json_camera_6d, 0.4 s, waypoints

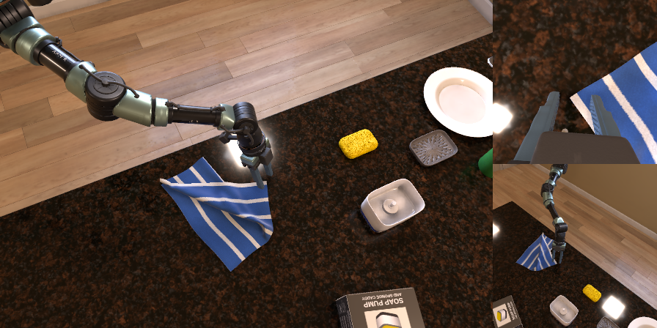R 51 40 1107, 23 59 78, -52 75 -41, 36. Camera 1941, 7 -44 -89
{"arm": {"position": [0.051, 0.040, 1.107], "rotation": [0.822, 0.309, -0.479, -0.521, 0.748, -0.411], "gripper": 0.036}}

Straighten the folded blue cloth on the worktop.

{"arm": {"position": [0.051, 0.047, 1.115], "rotation": [0.822, 0.309, -0.479, -0.521, 0.748, -0.411], "gripper": 0.036}}
